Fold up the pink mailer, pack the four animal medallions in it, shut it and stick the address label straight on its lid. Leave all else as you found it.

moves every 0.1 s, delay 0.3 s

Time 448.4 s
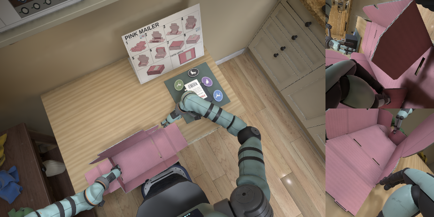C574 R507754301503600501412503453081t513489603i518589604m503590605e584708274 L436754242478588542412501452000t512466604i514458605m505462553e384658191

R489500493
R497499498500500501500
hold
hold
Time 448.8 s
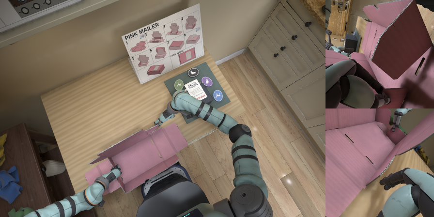C574 R498755301504600501413504451081t513489603i518589604m503590605e576709276 L436754242478588542412501452000t512466604i514458605m505462553e384658191

hold
hold
R499499500
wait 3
R503497496499500501500
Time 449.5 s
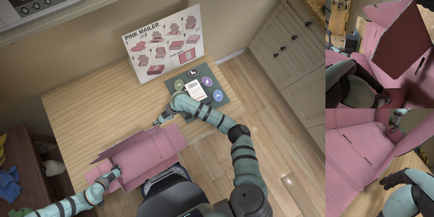C574 R497755300503600501413503451081t513489603i518589604m503590605e576709276 L436754242478588542412501452000t512466604i514458605m505462553e384658191

R507495492499500503500
R509496490
R509498489
R509499485499502500500
R508499481499504500500e516506490
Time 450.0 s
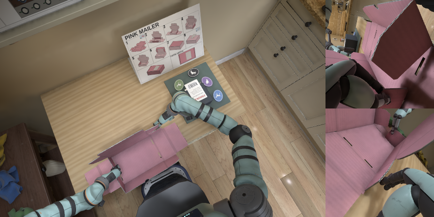C574 R498754299501600501413501451081t513489603i518589604m503590605e578709275 L436754242479588542412501452000t512466604i514458605m505462553e384658191

R507500478500505500500e516508488
R505500476500506500500
R501499475499507500500
R498498475499508500500i501500500
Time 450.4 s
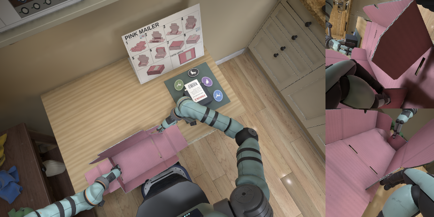C574 R502754292500600500411500454081t513489603i517589604m503590605e585711271 L436754242479588542412501452000t512466604i514458605m505462553e384658191

R494498476500510500500
R492499479500511500500
R491499483499510500500
R491498486499508500500i501502499
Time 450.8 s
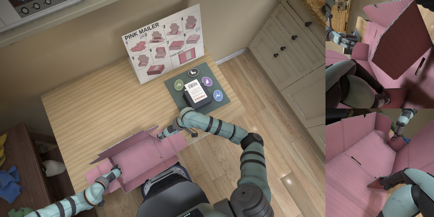C574 R503754281500600500407500464081t513489603i517588604m503590605e590714267 L436754242478588542412501452000t512467604i514458605m505462553e384658191

R494498491500505500500
L499507500
Rm501504499
Ri501503499m501505499
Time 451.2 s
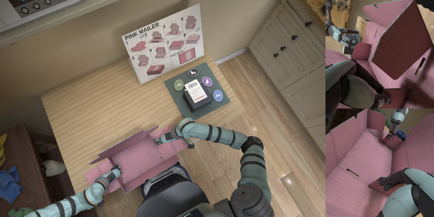C574 R499754274500600500402500479081t513489603i518587605m503587606e591717264 L436754242478588542412501452000t512467604i514458605m505462553e384658191

Ri500504498
Rm502506499 L498506500
Ri500503499m502506499 L498505500
Ri500501500m502506499
R498500499i500498501 L499504500
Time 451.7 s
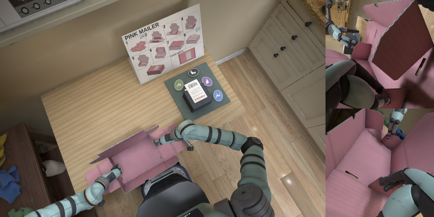C574 R499753273500600500402500481081t513489603i518587604m503587606e591717263 L436754242478588542412501452000t512467604i514458605m505462553e384658191

R498500498i500497501m502506498 L499503500
R497500497i500498501
Ri500501500
R497500498i500503500m501506498
R497499499500499500500
hold
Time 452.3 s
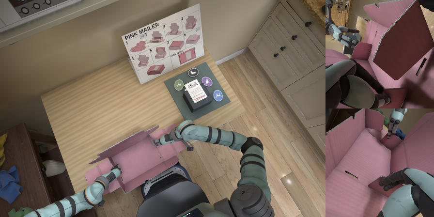C574 R498754273500600500402500481081t513489603i518586605m504589606e591717263 L436754243478589541412501452000t513467604i514459605m505462553e384657191

hold
Rm500502500
Rm500501500
hold
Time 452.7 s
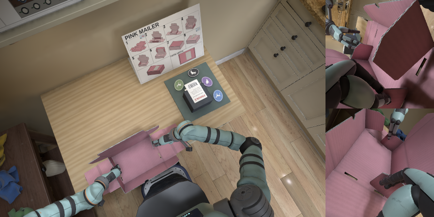C574 R497754272500600500402500481081t513489603i518588605m504592604e590718263 L436754243479589541412501452000t513467604i514458605m505462553e384657191

Rm500499500
R501499500
R502499500
R503499501m499498500
R504498501m499498501
R503499501
R502500500
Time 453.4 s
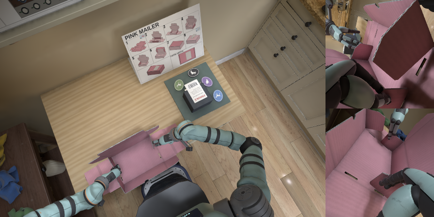C574 R498754273500600500402500481081t513489603i518587605m504592605e590717263 L436754243479589541412501452000t513467604i514458605m505462553e384657191

hold
hold
hold
L500503500499498500500
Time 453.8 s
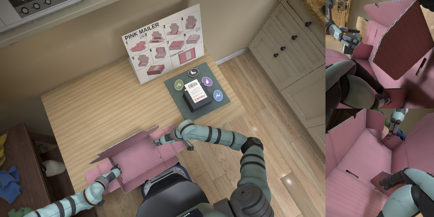C574 R499754273500600500402500481081t513489603i518587605m503590605e591717263 L436754243479589541412501452000t513467604i514458605m505462553e384657191

L501502501498494500500
L503502502497491499500
L505502504496488498500
L506502506495486497500
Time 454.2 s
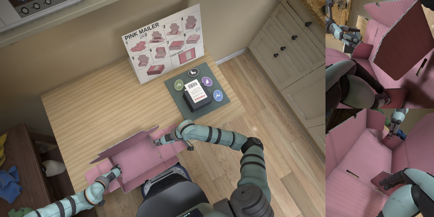C574 R499754273500600500402500481081t513489603i518587605m503590605e591717263 L436754243478589540413501450000t513467604i514458605m505462553e384657192

L506502506495485496500
L505502506495484495500
L504502507495484495500
L504502507495484495500
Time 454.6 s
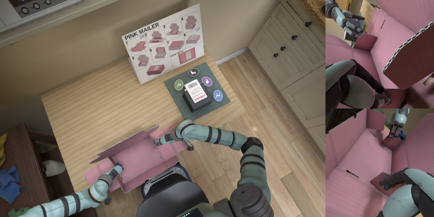C574 R499754273500600500402500481081t513489603i518587605m503590605e591717263 L438754245474592531424501435000t513467604i514459605m505462553e386658196

L504502507495484495500
L503502507496485495500
L502502506497487495500
L501502505498489496500
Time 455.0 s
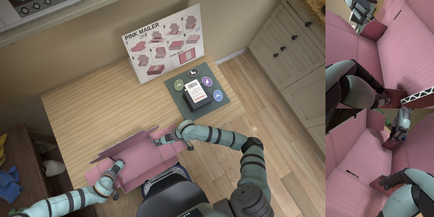C574 R499754273500600500402500481081t513489603i518587605m503590606e591717263 L440754247476595518442501418000t513467604i514459605m505462553e388659200

L501502503498493497500
L500503502499496498500
hold
hold
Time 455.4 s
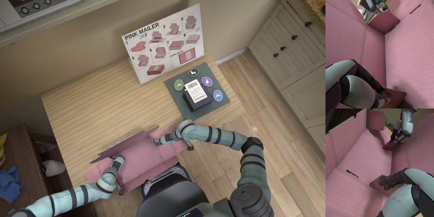C574 R499754273500600500402500481081t513489603i518587605m503590606e591717263 L441754250479597510458501409000t513467604i514459605m505462553e389661202

hold
L500505499
L500507499
L499508499
L499508499
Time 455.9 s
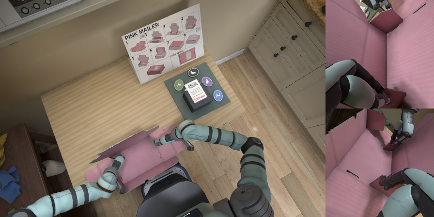C574 R499754273500600500402500481081t513489603i518587605m503590606e591717263 L441754250480598510460501408000t513467604i514459605m505462553e389661203

hold
hold
L499507499
hold
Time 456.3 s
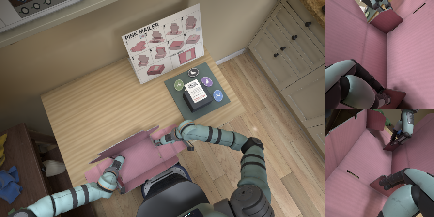C574 R499754273500600500402500481081t513489603i518587605m503590606e591717263 L441754250480597510460501408000t513467604i514459605m505462553e389662203

hold
R507497502500498502500
R515496505499495504500e515496495
R520495507498493505500e518494494
R523495508498492505500e520492494
R525497504500493506500
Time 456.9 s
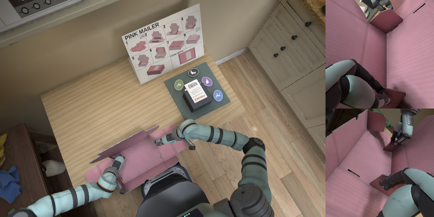C574 R501754274498600500402498478081t513489603i518587605m503590606e593717262 L441754250480598510460501408000t513467604i514459605m505462553e389662203

R526499499501494508500
R527501492503495510500
R527503487504497511500
R527504483505497512500
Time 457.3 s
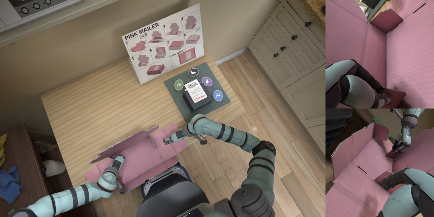C574 R511752276489599498406489468081t513489603i518587605m503590606e602714259 L441754250480598510460501408000t513467604i514459605m505462553e389662203

R527504481505497511500
R523505476504499508500
R518507471504500506500e517500455
R515508469504500504500e513501455
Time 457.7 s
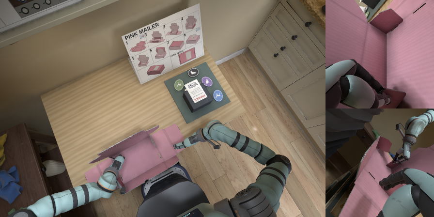C574 R523754270471596504411475462081t513489603i518587605m503590606e614713244 L441754250480597510460501408000t512467604i514459605m505462553e389662203

R512508469503500503500
R502507473
R491506479500500501500
R482505490500500500500
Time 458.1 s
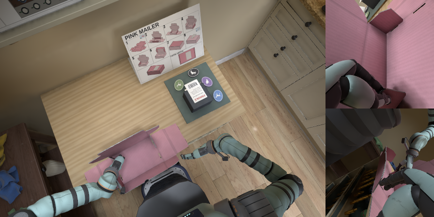C574 R531757257463592510414470460081t513489603i518587605m503590606e622713225 L441754250480597510460501408000t512467604i514459605m505462553e389662203

R479504502
R480501513
R484497520
R487494521
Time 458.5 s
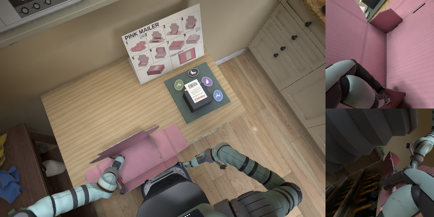C574 R527760250462592511414469459081t513489603i518587605m503590606e622715217 L441754250480597510460501408000t512467604i514459605m505462553e389662203

R488492520
R486493519
R484494517e486508516
R480495513m499500499
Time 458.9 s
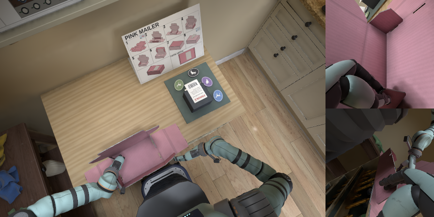C574 R520759258462592511414469459081t513489603i518587605m504589606e616719226 L441754250480597510460501408000t512467604i514459605m505462553e389662203

R477495510
R476494505m499501499
R477494500
R478495496m499502500
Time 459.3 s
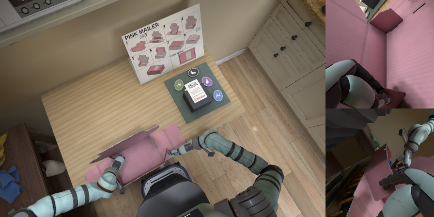C574 R513757265462592511414469459081t513489603i518587605m504588605e610722234 L441754250480597510460501408000t512467604i514459605m505462553e389662203

R480496492
R483495489
R486496487m500501500
R489498485i500503499m501500500
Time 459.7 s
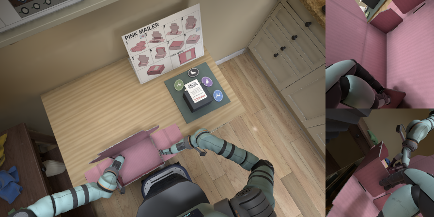C574 R503755265462592511414469459081t513489603i518587605m503589605e603725239 L441754250480597510460501408000t512467604i514459605m505462553e389662203

R492499486i500504499e494507490
R494499488
R496499490i500503499
R497499494i500503499
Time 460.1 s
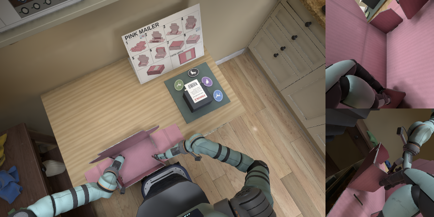C574 R497754259462592511414469460081t513489603i518587605m503590605e599728239 L441754250480597510460501408000t512467604i514459605m505462553e389662203

R498499497i500503499
hold
Li508535473
hold
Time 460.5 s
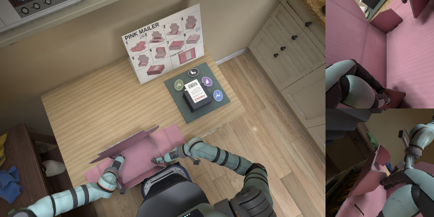C574 R496754255462592511414469460081t513489603i517590604m504590605e597730236 L441754250480597510460501408000t512467604i514459605m505462553e389662203

hold
Ri501500500
hold
hold
hold
Ri501499500
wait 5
Ri500499500
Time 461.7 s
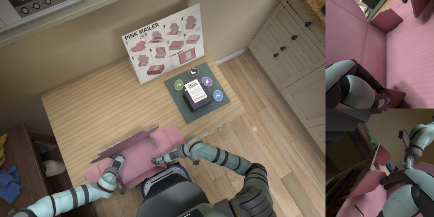C574 R496754255462592511414469460081t513489603i518589604m504590605e597730235 L441754250480597510460501408000t512467604i514459605m505462553e389662203

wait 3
Ri500498500
Ri500497501
Ri500495501
Ri499494502
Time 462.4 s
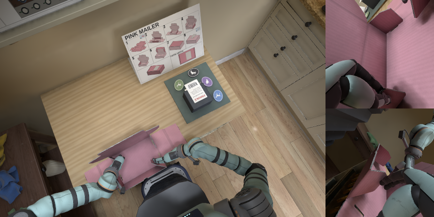C574 R496754255462592511414469460081t513489603i518588604m504590605e597730235 L441754250480597510460501408000t512467604i514459605m505462553e389662203

Ri499494502
hold
Ri500497501
Ri501498500
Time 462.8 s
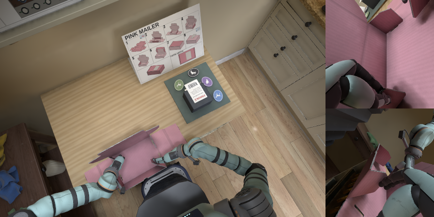C574 R496754255462592511414469460081t513489603i517583605m504590605e597730235 L441754250480597510460501408000t512467604i514459605m505462553e389662203

hold
Ri501500500
hold
R504499502499500500500i501501500
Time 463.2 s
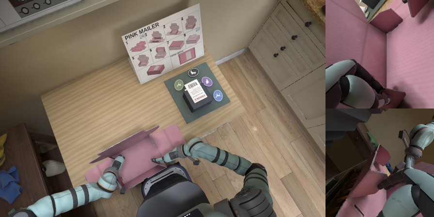C574 R496754255462592511414469460081t513489603i517579607m504590605e597730235 L441754250480597510460501408000t512467604i514459605m505462553e389662203

R512497505497501500500
R520496507496501499500i501501500
R525496508494501499500
R527496510493501500500i500506499e521486500
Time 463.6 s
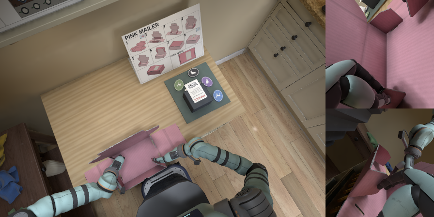C574 R497754256462592510414469460081t513489603i518578606m504590605e598730236 L441754250480598510460501408000t512467604i514459605m505462553e389662203

R528497511493502501500i500509498
R530500510493503503500i499509498
R531505509492504506500
R530509508492505509500
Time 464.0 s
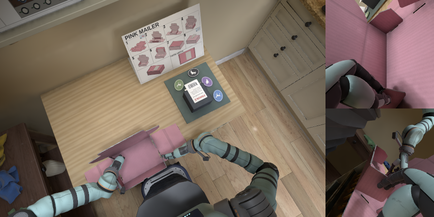C574 R509753259462593502413466465081t513489603i518582606m504590605e607724236 L441754250480597510460501408000t512467604i514459605m505462553e389662203

R530510508492505510500
R530511507492505509500
R528512506492505509500
R526516506494505509500
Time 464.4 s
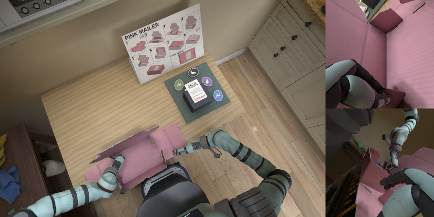C574 R522755263452588494416453475081t513489603i517589604m504590605e616719229 L441754250480597510460501408000t512467604i514459605m505462553e389662203

R523520508496504509500
R520522508498504509500
R518522507499504508500
R515521505499503506500
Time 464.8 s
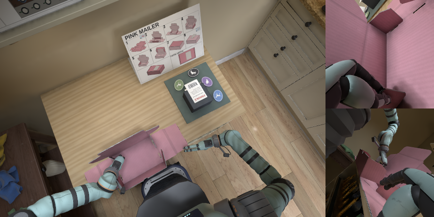C574 R534761265439579490422439487081t513489603i517589604m504590605e617719220 L441754250480597510460501408000t512467604i514459605m505462553e389662203

R511519503499502503500
R506514502
hold
hold
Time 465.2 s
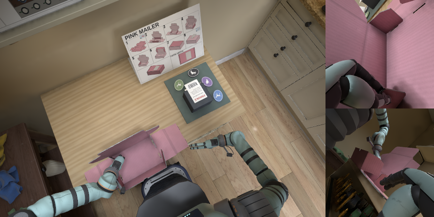C574 R542771268430571492430429492081t513489603i517589604m504590605e613724217 L441754250480597510460501408000t512467604i514459605m505462553e389662203

hold
hold
R499499500
hold
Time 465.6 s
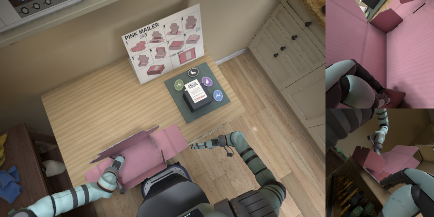C574 R543773268430571492429430492081t513489603i517589604m504590605e612725218 L441754250480597510460501408000t512467604i514459605m505462553e389662203

hold
R498503501
R497508502
R497511502
R497513501500500500500
R494513501
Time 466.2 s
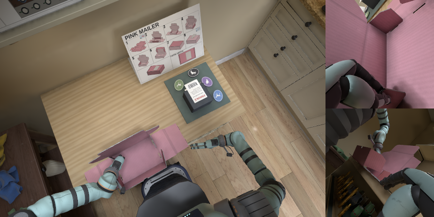C574 R542775268430571492429430492081t513489603i517589604m504590605e611725218 L441754250480597510460501408000t512467604i514459605m505462553e389662203

R491511500
R489508499
R487506498
R487504498
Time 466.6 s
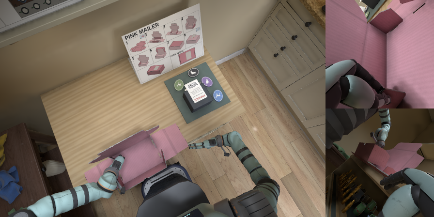C574 R540781269430571492430429492081t513489603i517589604m504590605e607728220 L441754250480597510460501408000t512467604i514459605m505462553e389662203

R489500499
R494494500
R498488500
R499483500
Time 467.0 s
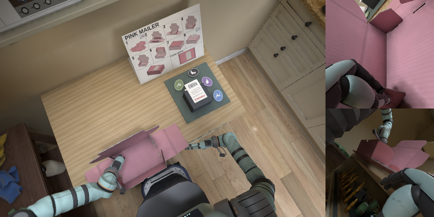C574 R535783268430571492430429492081t513489603i517589604m504590605e604730220 L441754250480597510460501408000t512467604i514459605m505462553e389662203

R499481499
R498479499
R497477500
R495476502500497499500
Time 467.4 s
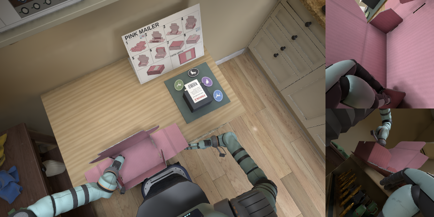C574 R534778268430571492429430492081t513489603i517589604m504590605e605729219 L441754250480597510460501408000t512467604i514459605m505462553e389662203

R492476505500495498500
R490476507500494498500m499500500
R489477507501494498500
R487479507501494497500
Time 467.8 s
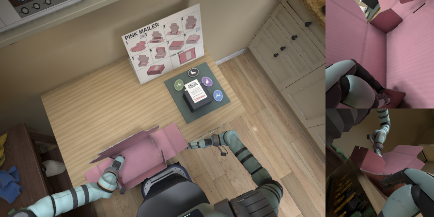C574 R533768268432572490428431490081t513489603i517589604m504590605e610726219 L441754250480597510460501408000t512467604i514459605m505462553e389662203

R486480505501493496500
R485481504501493496500m500501500
R486483503501494496500
R487484502501494496500
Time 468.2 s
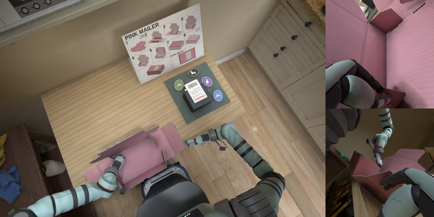C574 R528759271436575485427434483081t513489603i517589604m503589605e611724226 L441754250480597510460501408000t512467604i514459605m505462553e389662203

R488486502501494497500
R489489502501495497500m500502500
R492491502501497498500
R495494500500498499500
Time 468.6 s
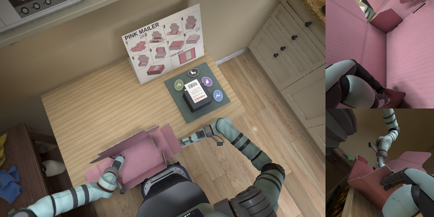C574 R523752272443579480425439474081t513489603i517589604m503589606e611721236 L441754250480597510460501408000t512467604i514459605m505462553e389662203

hold
hold
Rm501501499
R499499500
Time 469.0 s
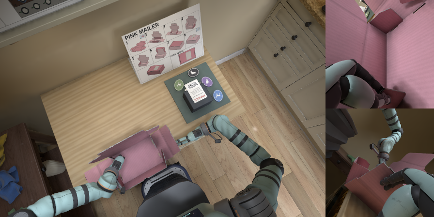C574 R520750273446581478425441470081t513489603i517589604m503590606e610719241 L441754250480597510460501408000t512467604i514459605m505462553e389662203

R497498500
R495496500501499499500m500502499
R494496500
R494496500500499499500
R494496499500499499500
R494496499501499498500
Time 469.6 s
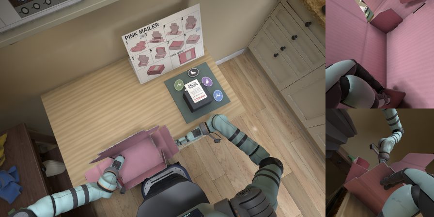C574 R519749273446582478425442469081t513489603i517589604m504590605e610719242 L441754250480597510460501408000t512467604i514459605m505462553e389662203

R494496499501499498500m499501500
R494495499
R494495499500498499500
R494496499
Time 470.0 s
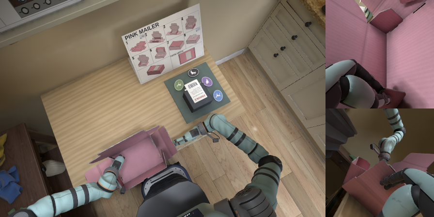C574 R517748273448583478424444468081t513489603i517589604m504590605e609719244 L441754250480597510460501408000t512467604i514459605m505462553e389662203

R494496499501499499500m500501501
R494496499501499499500
R495496499500499498500
R494496499
